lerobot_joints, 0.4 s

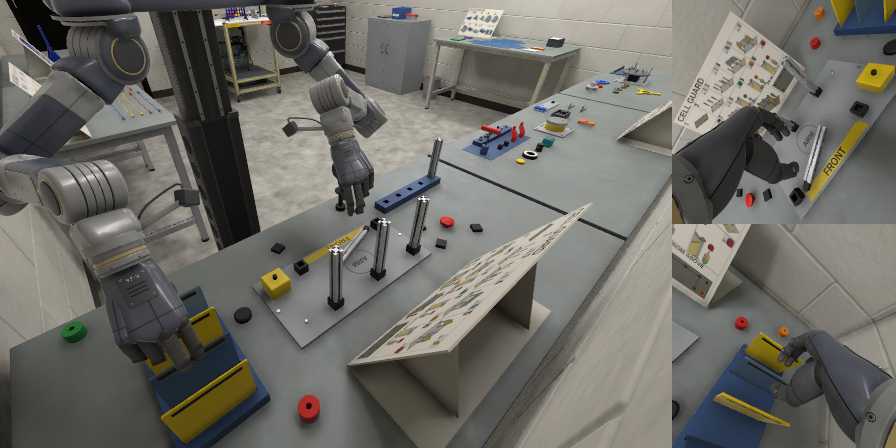R joints 66 61 -79 92 47 -66 22, 553 -320 158, -1 0 -100, 100 0 -1, 34, tips 15 22 124, 23 71 126, 6 71 125, -10 40 66, -21 40 59. L joints 42 44 -81 116 23 -91 31, 439 97 156, 0 14 -99, -93 35 5, 43, tips 15 -17 125, 23 -75 126, 6 -75 125, -10 -40 66, -21 -39 59. Torso joints 630. Base. Camera 875 -306 568, -60 50 -63, 64 77 0
{"right_j1.pos": 65.5, "right_j2.pos": 60.9, "right_j3.pos": -78.9, "right_j4.pos": 92.0, "right_j5.pos": 47.4, "right_j6.pos": -66.3, "right_j7.pos": 22.5, "right_grip.pos": 35, "right_thumb_x.pos": 14.8, "right_thumb_y.pos": 22.4, "right_thumb_z.pos": 124.1, "right_index_x.pos": 23.2, "right_index_y.pos": 71.2, "right_index_z.pos": 125.5, "right_middle_x.pos": 6.0, "right_middle_y.pos": 71.1, "right_middle_z.pos": 125.4, "right_ring_x.pos": -9.9, "right_ring_y.pos": 40.4, "right_ring_z.pos": 66.1, "right_little_x.pos": -21.1, "right_little_y.pos": 39.5, "right_little_z.pos": 59.0, "left_j1.pos": 42.4, "left_j2.pos": 44.0, "left_j3.pos": -81.0, "left_j4.pos": 116.4, "left_j5.pos": 22.7, "left_j6.pos": -90.7, "left_j7.pos": 31.4, "left_grip.pos": 45, "left_thumb_x.pos": 15.2, "left_thumb_y.pos": -17.2, "left_thumb_z.pos": 124.8, "left_index_x.pos": 23.4, "left_index_y.pos": -74.8, "left_index_z.pos": 125.6, "left_middle_x.pos": 6.0, "left_middle_y.pos": -75.1, "left_middle_z.pos": 125.5, "left_ring_x.pos": -9.7, "left_ring_y.pos": -40.3, "left_ring_z.pos": 65.8, "left_little_x.pos": -21.4, "left_little_y.pos": -38.6, "left_little_z.pos": 59.3, "t1.pos": 630.4, "forward.pos": 0.0, "left.pos": 0.0, "turn_left.pos": 0.0}

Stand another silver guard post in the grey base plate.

{"right_j1.pos": 65.5, "right_j2.pos": 60.9, "right_j3.pos": -78.9, "right_j4.pos": 92.0, "right_j5.pos": 47.4, "right_j6.pos": -66.2, "right_j7.pos": 22.5, "right_grip.pos": 36, "right_thumb_x.pos": 14.9, "right_thumb_y.pos": 22.4, "right_thumb_z.pos": 124.1, "right_index_x.pos": 23.1, "right_index_y.pos": 71.9, "right_index_z.pos": 125.5, "right_middle_x.pos": 6.0, "right_middle_y.pos": 71.2, "right_middle_z.pos": 125.4, "right_ring_x.pos": -9.9, "right_ring_y.pos": 40.4, "right_ring_z.pos": 66.2, "right_little_x.pos": -20.8, "right_little_y.pos": 39.6, "right_little_z.pos": 59.0, "left_j1.pos": 28.8, "left_j2.pos": 39.8, "left_j3.pos": -82.1, "left_j4.pos": 106.8, "left_j5.pos": 3.5, "left_j6.pos": -102.0, "left_j7.pos": 55.7, "left_grip.pos": 41, "left_thumb_x.pos": 15.2, "left_thumb_y.pos": -19.7, "left_thumb_z.pos": 124.6, "left_index_x.pos": 23.4, "left_index_y.pos": -73.8, "left_index_z.pos": 125.6, "left_middle_x.pos": 6.0, "left_middle_y.pos": -74.1, "left_middle_z.pos": 125.5, "left_ring_x.pos": -10.4, "left_ring_y.pos": -40.2, "left_ring_z.pos": 65.4, "left_little_x.pos": -21.1, "left_little_y.pos": -38.8, "left_little_z.pos": 58.7, "t1.pos": 630.9, "forward.pos": -0.3, "left.pos": 0.1, "turn_left.pos": 0.0}
